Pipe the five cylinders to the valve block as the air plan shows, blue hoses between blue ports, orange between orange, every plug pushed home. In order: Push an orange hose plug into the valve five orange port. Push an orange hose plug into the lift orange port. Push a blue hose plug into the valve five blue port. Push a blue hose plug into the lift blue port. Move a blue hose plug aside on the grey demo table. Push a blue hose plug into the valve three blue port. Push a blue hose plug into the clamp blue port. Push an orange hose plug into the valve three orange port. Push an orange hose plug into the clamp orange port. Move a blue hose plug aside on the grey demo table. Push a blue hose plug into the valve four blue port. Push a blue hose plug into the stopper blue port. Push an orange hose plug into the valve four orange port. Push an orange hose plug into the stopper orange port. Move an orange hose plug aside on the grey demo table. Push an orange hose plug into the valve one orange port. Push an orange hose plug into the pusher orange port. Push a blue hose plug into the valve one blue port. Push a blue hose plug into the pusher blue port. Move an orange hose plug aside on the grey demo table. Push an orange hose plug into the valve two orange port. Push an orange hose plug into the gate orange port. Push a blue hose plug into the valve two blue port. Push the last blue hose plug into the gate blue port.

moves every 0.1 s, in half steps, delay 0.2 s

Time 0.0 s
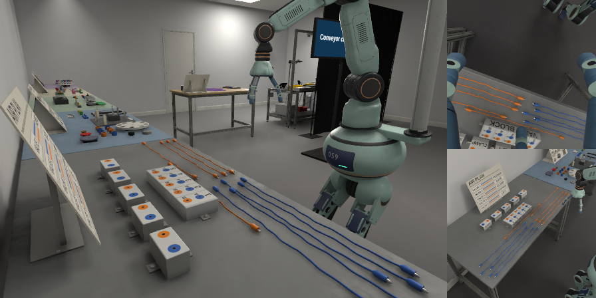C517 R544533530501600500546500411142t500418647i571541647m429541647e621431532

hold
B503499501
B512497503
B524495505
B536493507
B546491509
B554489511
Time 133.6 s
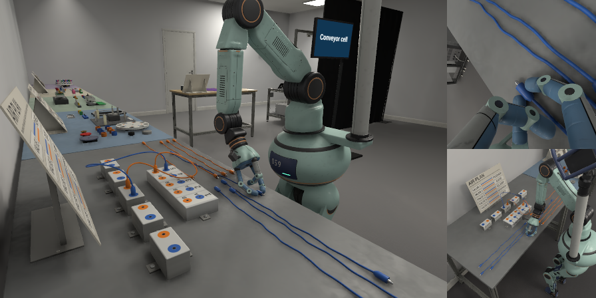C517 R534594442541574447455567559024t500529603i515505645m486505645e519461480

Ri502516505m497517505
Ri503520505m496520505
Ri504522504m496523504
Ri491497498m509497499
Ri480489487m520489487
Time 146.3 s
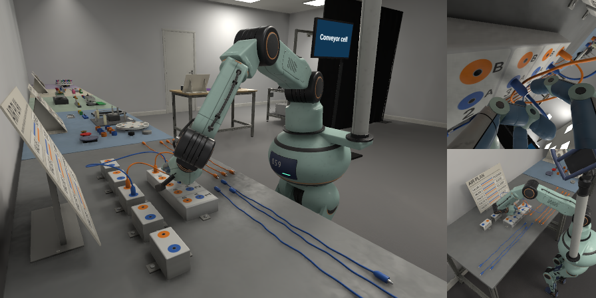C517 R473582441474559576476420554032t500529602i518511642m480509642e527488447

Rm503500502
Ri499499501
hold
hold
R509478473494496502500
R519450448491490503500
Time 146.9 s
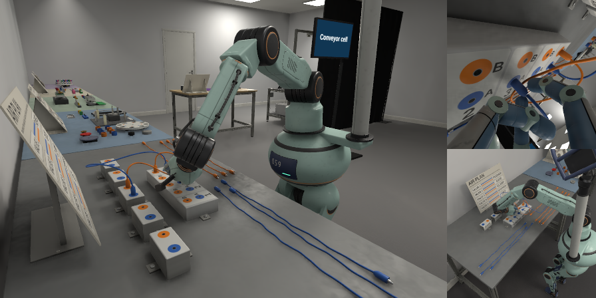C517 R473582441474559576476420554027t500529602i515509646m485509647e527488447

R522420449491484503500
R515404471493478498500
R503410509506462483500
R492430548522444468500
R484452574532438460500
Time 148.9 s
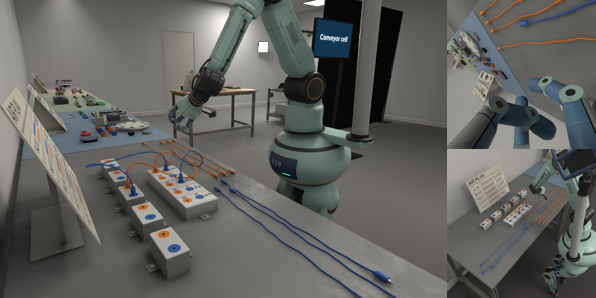C517 R460553507448563557461542418026t500529602i515508646m485509647e538441491

R486564561532448448500
R490572542529448451500
R492574531525454457500
R494572524519462463500
R496562518511480477500
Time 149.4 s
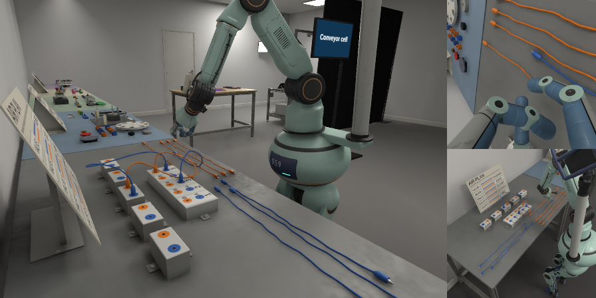C517 R457569525454571554527569432026t500529602i515508646m485509647e527447498

R497546514504496488500
R498526507
hold
hold
hold
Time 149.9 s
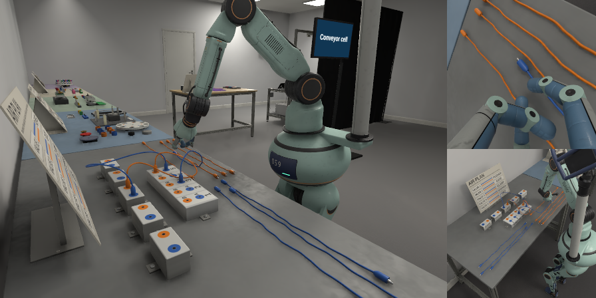C517 R456582529460574553545567441026t500529602i515508646m485509647e516455499

R487512522500506500500
R472526544500510500500
R466534553500514500500
R469532550500514500500
R483530530
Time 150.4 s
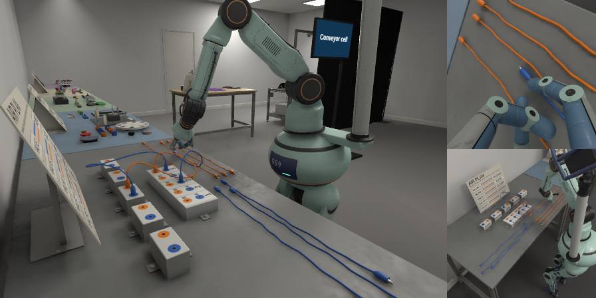C517 R452585535462574555542567439026t500529602i515508646m485509647e513458501

R495528510
R500526500
R499524498
R499514498
hold
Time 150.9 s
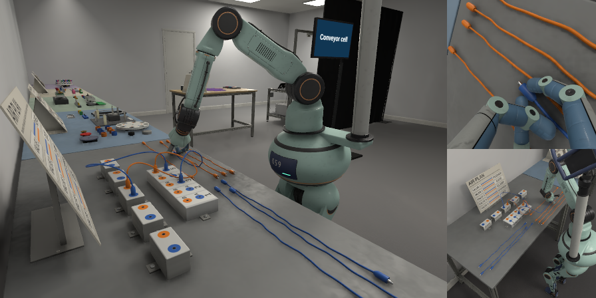C517 R450593540465574557539567437025t500529602i514506645m485508646e506466505

R499508503m499506502
Ri500505502m499509503
Rm498512503
R499506503m498514503
R499498503m497517503
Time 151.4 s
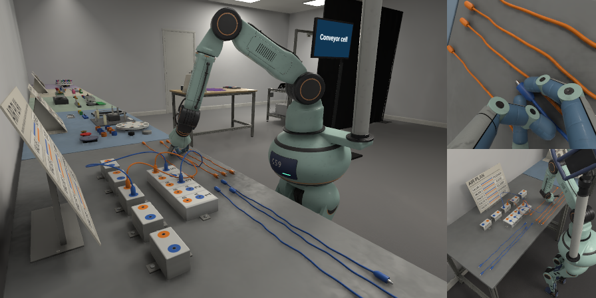C517 R450593540465574557539567437023t500529602i515504645m486506646e506467504

R498490501m497518503
R495492498m496517503
R493498494m494511503
R485502488m492502503
R480502486m490495503
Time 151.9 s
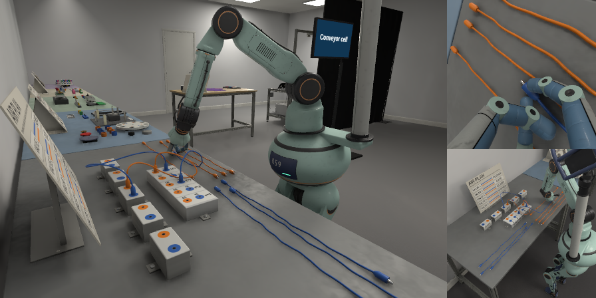C517 R449591540465574557539567437028t500529602i514508647m487516647e507466505

R486502490m489489501
Rm492486499
R500500500m502493498
Rm507502498
Rm508506499
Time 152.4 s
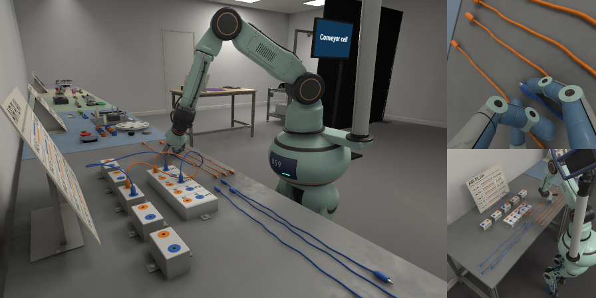C517 R446592538465574557539567437031t500529602i514509647m476503648e506467503

R503502501500492500500
R504504501500482500500
R504504501500478500500m501501500
R504506499498480501500
R504510499498488501500
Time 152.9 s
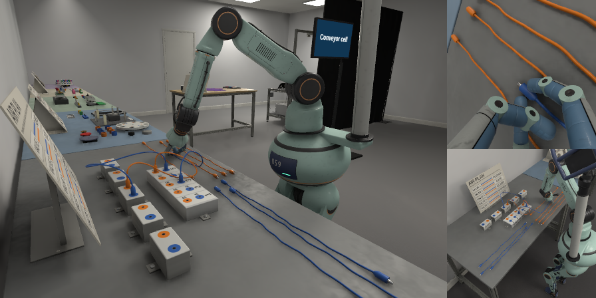C517 R446592538460574554545567441026t500529602i514509647m484508647e506466504

R502514499500496500500m501500500
Ri501501500m501502500
Ri502505502m501506501
Ri503509503m500510502
Ri503512504m500514503
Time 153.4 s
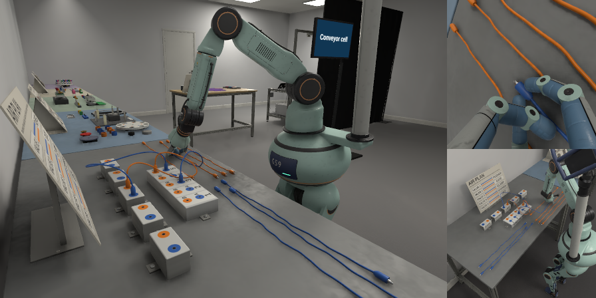C517 R447594538456574551549567444023t500529602i514505645m486505645e506466505

R501508502i491503501m510504500
Ri481493489m520494489
Ri482493489m518494489
Ri484497491m516497491
Ri484501493m515500493
hold
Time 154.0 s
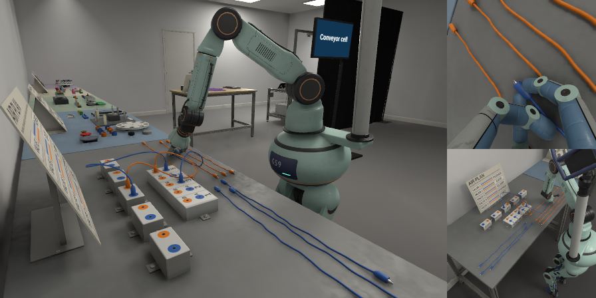C517 R447594538456574551549567444019t500529602i512502645m489502644e506467505

hold
hold
hold
hold
hold
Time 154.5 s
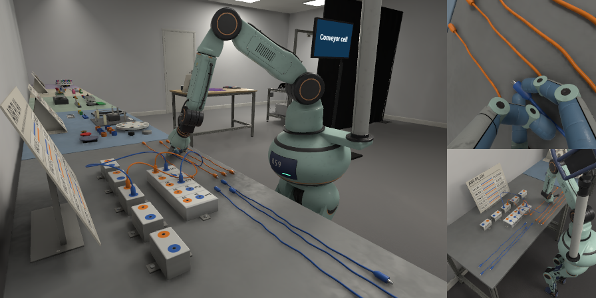C517 R447594538456574551549567444019t500529602i512502644m489502644e506467505

Ri481494487m519493487
Ri480494487
hold
Ri481497489m519498489
Rm518501491
Ri481496489m517502492
hold
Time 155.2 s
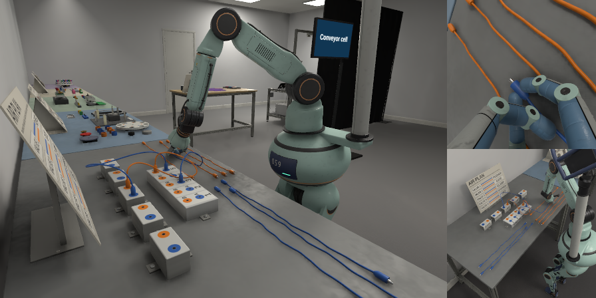C517 R447595538456574551549567444018t500529602i512500643m490497641e506467505

hold
hold
hold
Ri480495487m520497487
Ri479495486m521497486
hold
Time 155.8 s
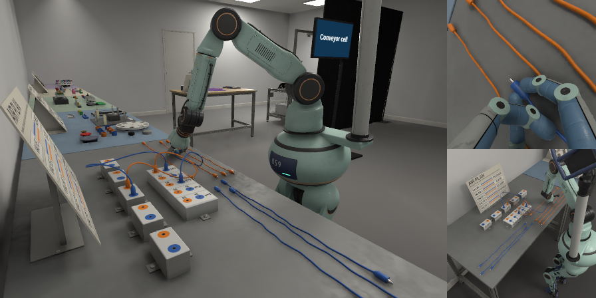C517 R447595538456574551549567444018t500529602i512500643m490497641e506467505

Rm520499489
Rm520500489
Rm519501489
hold
hold
hold
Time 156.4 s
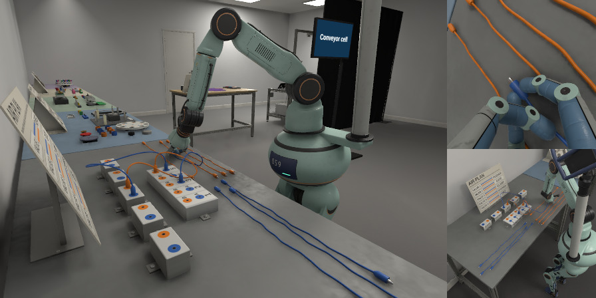C517 R447595538456574551549567444018t500529602i512499643m490495640e506467505

hold
Ri510506498m487507502
Rm489506500
Ri510505498m489506500
Ri506505502m492507503
Ri499504505m500506506
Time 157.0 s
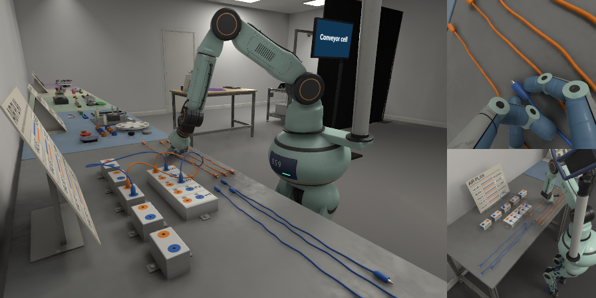C517 R447595538456574551549567444027t500529602i518503640m482500640e506467505

Ri494503504m506504504
Ri490503503m510504503
Ri485504501m515506501
Ri484507501m515508501
Ri489510502m511511502
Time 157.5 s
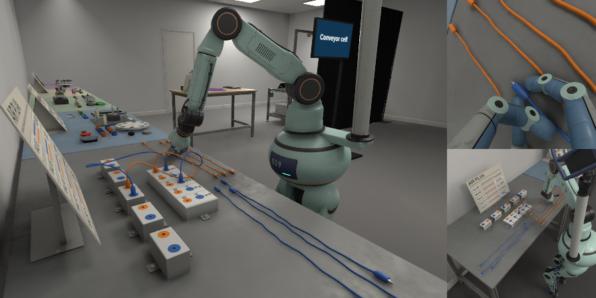C517 R447594538456574551549567444024t500529602i514505644m485504644e506467505

Ri494513502m507514502
Ri498515500m503516500
R500508500i502517498m500517498
R509486490i504516498m497517498
R520462480i505514498m495514498
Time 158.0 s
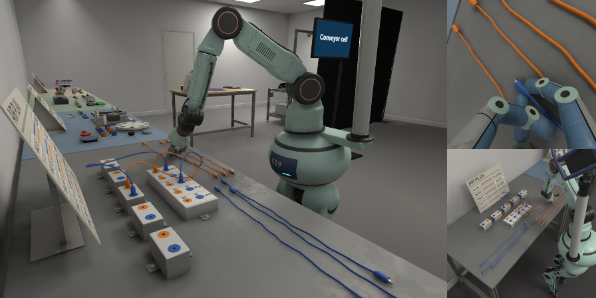C517 R447593538456574551548567444022t500529602i512507647m488507647e506466505

R528460471i507504498m492504498
R531476467i503492500m496492500
R518490479i499489502m500489502
Ri497491502m503491502
Ri497494501m504494501
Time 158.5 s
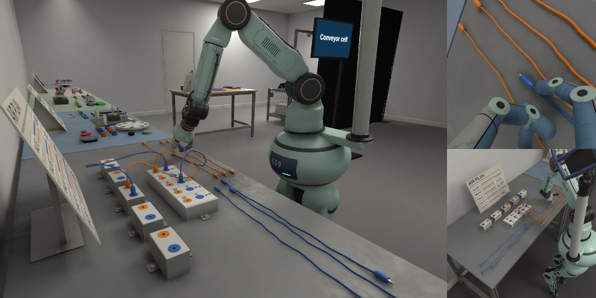C517 R452586531456574551549567444036t500529602i519516645m481516645e512459502

hold
hold
R502500499
Ri499500500
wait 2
R485512518500490500500
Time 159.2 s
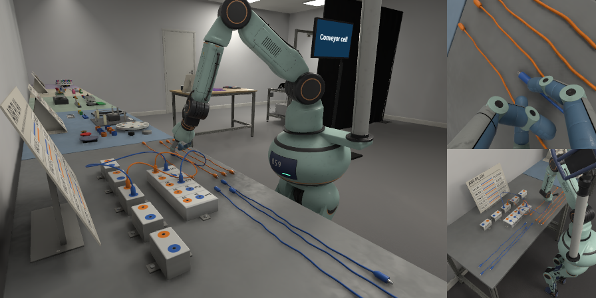C517 R453586531456574551549567444026t500529602i515509646m485508646e513459501

R473524531500484500500
R479528525500488500500
R493528509
R500526500
R502524499
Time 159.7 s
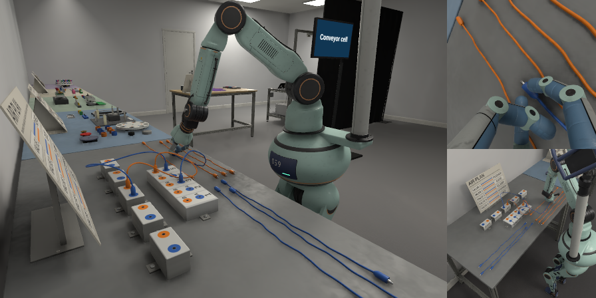C517 R449591536453574547553567448026t500529602i515509646m485508646e510462505

R500514500
Ri501504502m499504502
Ri501508503m498508503
Ri502511504m497512504
Ri503514504m496515504
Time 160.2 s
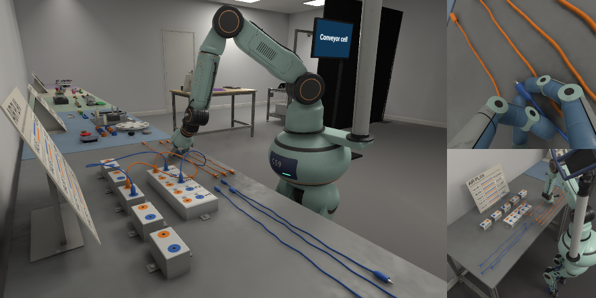C517 R449594535452574547553567448023t500529602i514505645m486505645e507465505

Ri491503501m508504501
Ri479491487m521491487
hold
Ri483495488m518495488
Ri484501491m517500491
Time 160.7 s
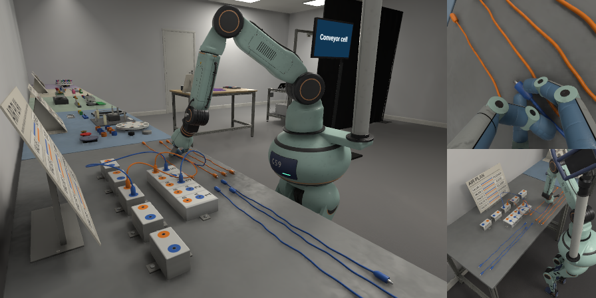C517 R449594535452574547553567448019t500529602i511503645m488503645e507465505

hold
Ri483501492
Rm516500492
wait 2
Ri480494487m519494487
Ri479493486m520493486
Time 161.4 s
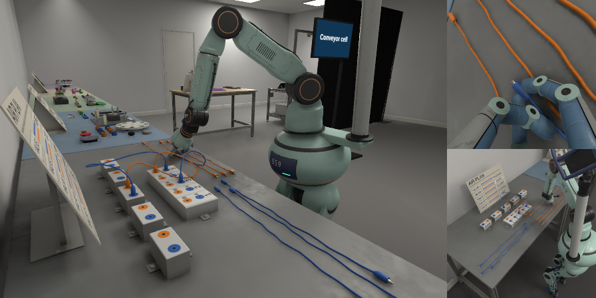C517 R449594535452574547553567448018t500529602i512501644m489501644e507466505

Ri479494486m520494487
Ri480496488m519498490
Rm517501492
Ri479496487m517502492
hold
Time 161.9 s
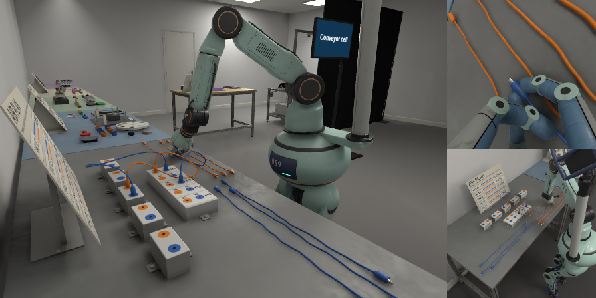C517 R449595535452574547553567448018t500529602i512499643m490496641e507466505

hold
hold
R500472500499500504500
R499442498498502507500
R498414494504512511500
R495400487507522512500
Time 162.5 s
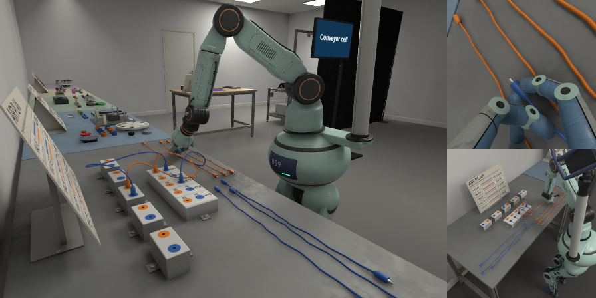C517 R449590535451573547552568448018t500529602i512499643m490496641e508464505

R490392467507528512500
R487390452502532510500
R482390440492536507500
R480394433482538504500
R480396428473536501500
